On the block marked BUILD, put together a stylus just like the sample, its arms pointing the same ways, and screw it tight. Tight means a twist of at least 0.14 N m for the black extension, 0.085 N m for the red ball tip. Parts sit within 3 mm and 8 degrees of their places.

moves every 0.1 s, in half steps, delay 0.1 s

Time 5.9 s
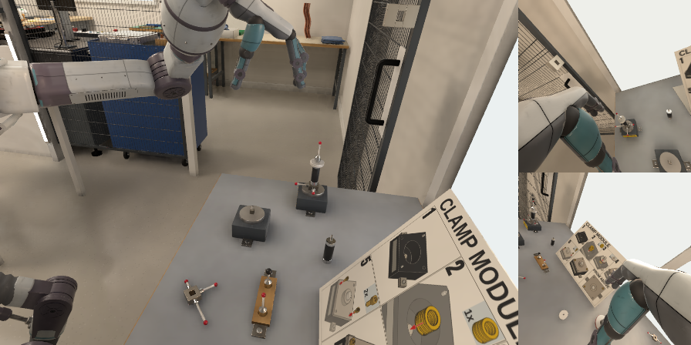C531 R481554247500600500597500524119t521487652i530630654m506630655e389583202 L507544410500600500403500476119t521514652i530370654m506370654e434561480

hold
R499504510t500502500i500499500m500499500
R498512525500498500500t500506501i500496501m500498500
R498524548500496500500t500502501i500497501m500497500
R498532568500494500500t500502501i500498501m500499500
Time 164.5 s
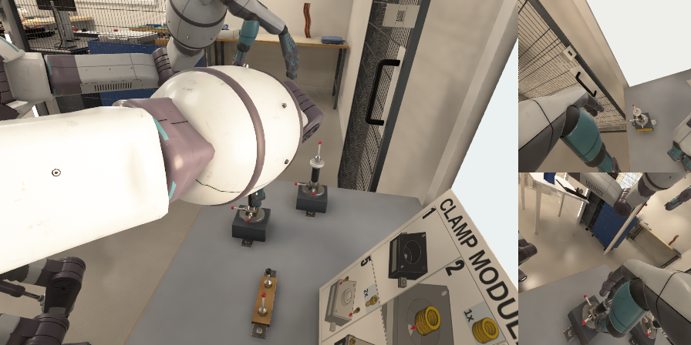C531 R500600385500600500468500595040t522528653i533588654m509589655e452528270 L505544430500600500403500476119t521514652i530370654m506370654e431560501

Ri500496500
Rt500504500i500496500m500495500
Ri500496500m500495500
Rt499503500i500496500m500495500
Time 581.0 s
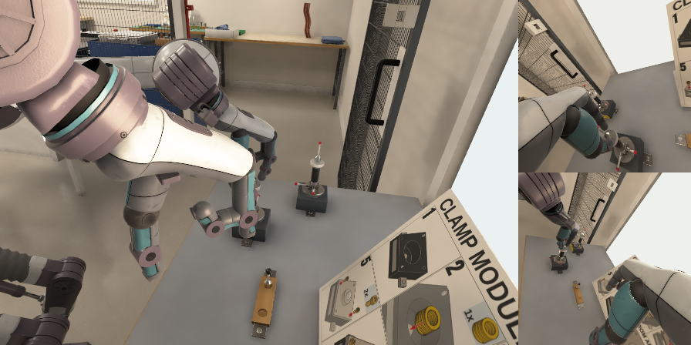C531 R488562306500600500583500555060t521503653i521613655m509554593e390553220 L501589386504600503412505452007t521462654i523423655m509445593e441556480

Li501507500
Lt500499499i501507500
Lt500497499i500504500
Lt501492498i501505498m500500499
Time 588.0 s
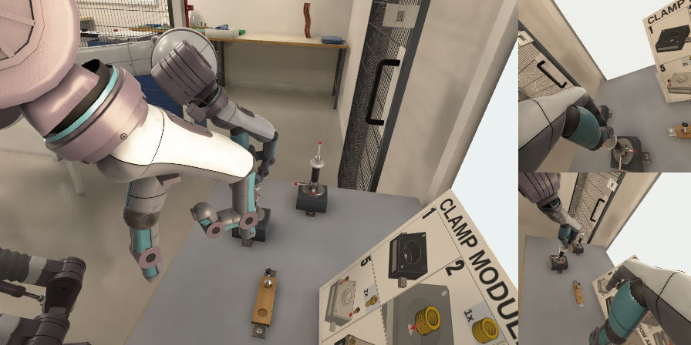C531 R488562306500600500583500555060t521503653i521613655m509554593e390553220 L501589385505600501405506469000t533442650i525434654m509446586e438545486

Lt492502501i501506498
Lt491506502i500503499m500499500
L496506507t490514503i499495500m500500505
Lt489520503i499489500m500500508
Lt488522504i498488501m500500507
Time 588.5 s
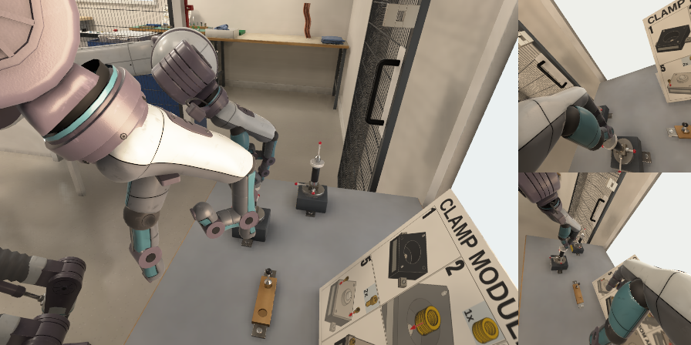C531 R488562306500600500583500555060t521503653i521613655m509554593e390553220 L501588385505600501405505469000t533443650i525432654m509446585e438545486

Lt486525504m500500503
Lt484525504m500500502
Lt488514501i500499500
Lt499500500
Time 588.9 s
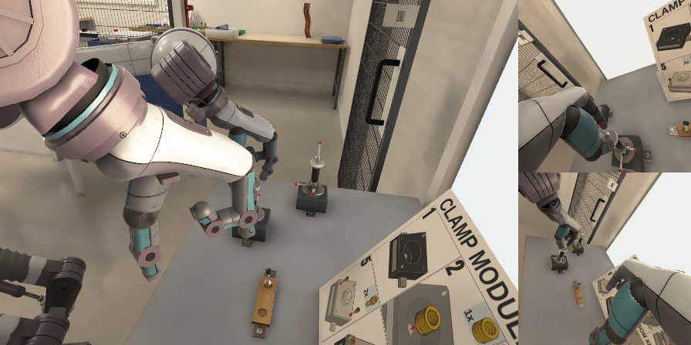C531 R488562306500600500583500555060t521503653i521613655m509554593e390553221 L501589386505600502405505469014t520467653i523420655m509446592e438545487

Lt504494500
Lt505492500
hold
Lt501496500i500502500
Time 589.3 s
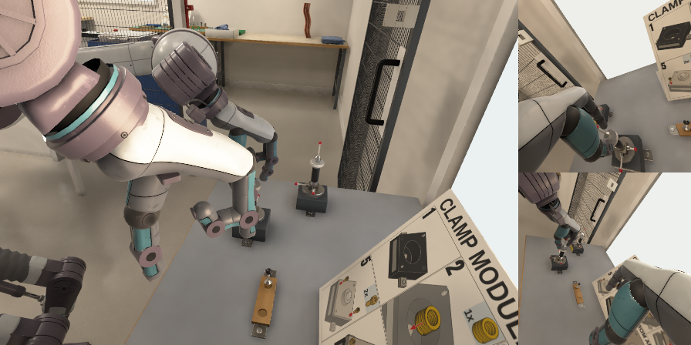C531 R488562306500600500583500555060t521503653i521613655m509554593e390553221 L501589386505600502405505469014t519467654i523420655m509446593e438545487

L500502500t501497499i501504499
L499504499i500502500
L499504499t500498499i500502499
Lt500495499i500505499m500500498
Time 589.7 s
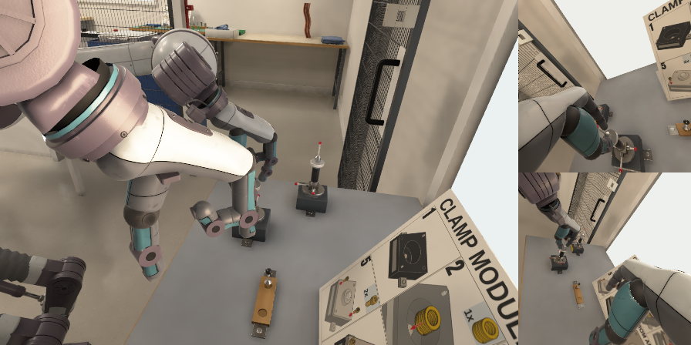C531 R488562306500600500583500555060t521503653i521613655m509554593e390553221 L501589386505600502405505469007t521462653i524423655m509446593e438546487

Lt500500501i500502500m499500500
Lt500502501i500502501
Li500502501m500500501
Li500505500
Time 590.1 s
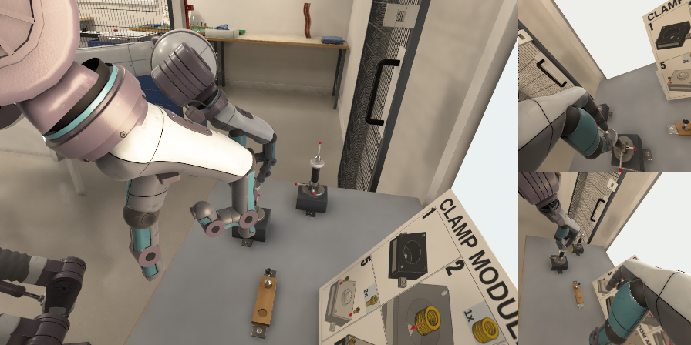C531 R488562306500600500583500555060t521503653i521613655m509554593e390553220 L501590386505600502405505469005t521461653i524426655m508446592e438546487

Li501506500
Li501506500
Lt501495499i501503499
Lt501491498i501506497m500500497
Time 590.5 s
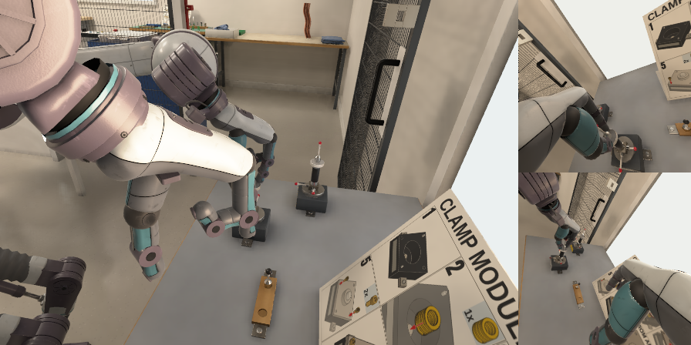C531 R488562306500600500583500555060t521503653i521613655m509554593e390553221 L501590386505600502405505469005t521462654i524429656m509446592e438546487

Li501507497m500501496
Lt500492498i501508497
L500500500m500500496
Lm500500496
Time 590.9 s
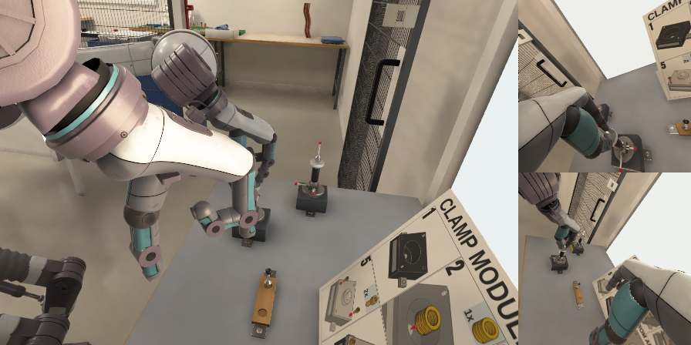C531 R488562306500600500583500555060t521503653i521613655m509554593e390553220 L501590386505600502405505469001t521460653i524430655m509447589e438546487

Lm500500496
Lm500500496
hold
Li501507498m500500496
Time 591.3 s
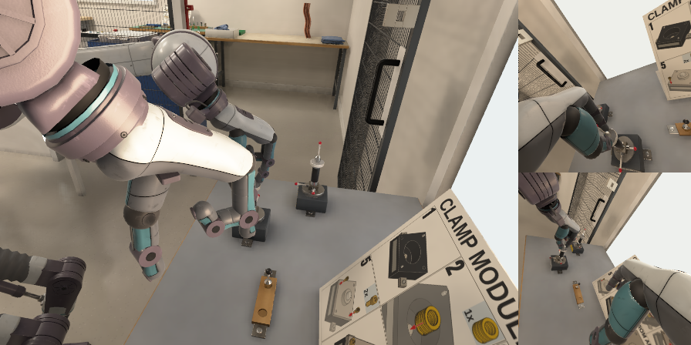C531 R488562306500600500583500555060t521503653i521613655m509554593e390553220 L501590386505600502405505469001t521460653i524430655m509446584e438546487

hold
hold
Li501508498m500499498
hold
hold
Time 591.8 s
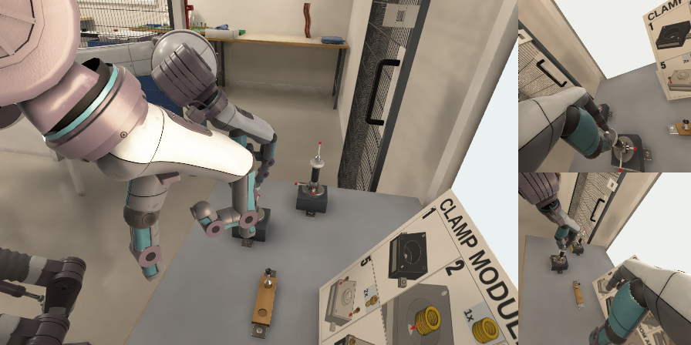C531 R488562306500600500583500555060t521503653i521613655m509554593e390553220 L501590386505600502405505469001t521459653i524430655m509446580e438546487

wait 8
L500498500
hold
hold
L500498500t501494499i501507498m500499500
L500496500t501496499i501504498m500499502
Lm500500504
Li501504499m500501504
Lt500495499m500501503
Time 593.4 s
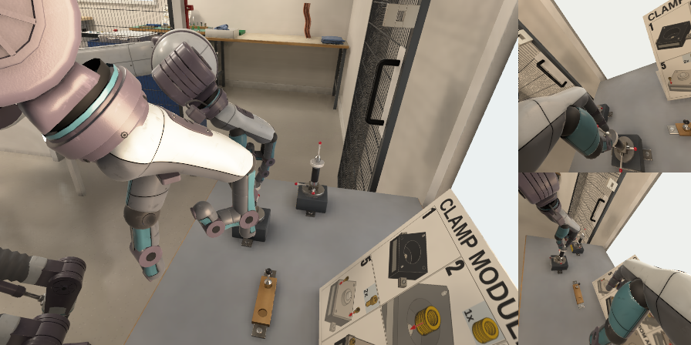C531 R488562306500600500583500555060t521503653i521613655m509554593e390553220 L501589386505600502405505469003t521460653i525430655m509445582e438546487

Lt500494499i500506499
Lt501493499i501507498m500499500
Lt501493498m500499498
hold
Lm500500498
Lt501492498i501507497m500500498
Lm500500498
hold
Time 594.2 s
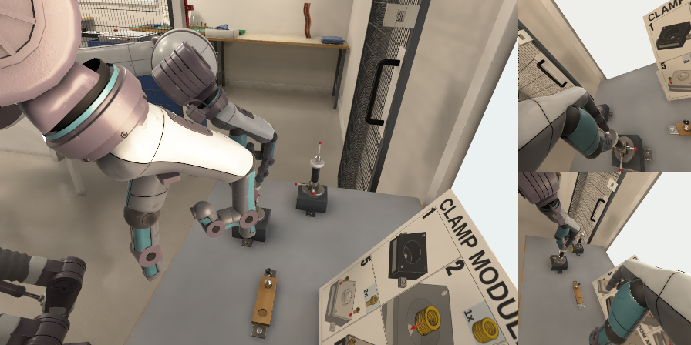C531 R488562306500600500583500555060t521503653i521613655m509554593e390553220 L501589386505600502405505469002t521460653i525430655m509445581e438546487

Li501507498m500500499
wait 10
L500496500
hold
L500494500
hold
hold
L499496499
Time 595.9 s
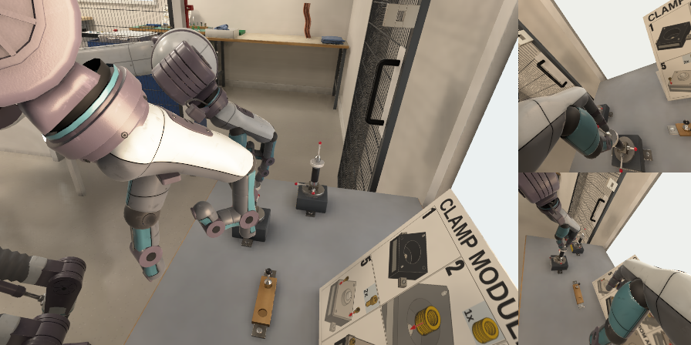C531 R488562306500600500583500555060t521503653i521613655m509554593e390553220 L501589386505600502405505469002t521460653i525430655m509445579e438545487

L499496499
hold
Lt501495499i501505499
Lt500497499i500503499m500500502
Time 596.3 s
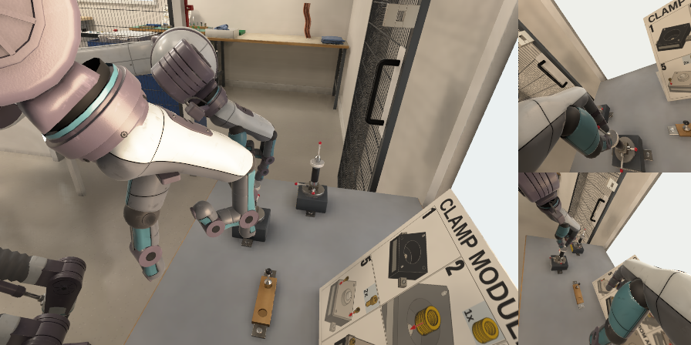C531 R488562306500600500583500555060t521503653i521613655m509554593e390553221 L501588386505600502405505469000t521458653i525431655m509445579e438545487

Lm500501503
Lt501497499m500501504
hold
L500500500
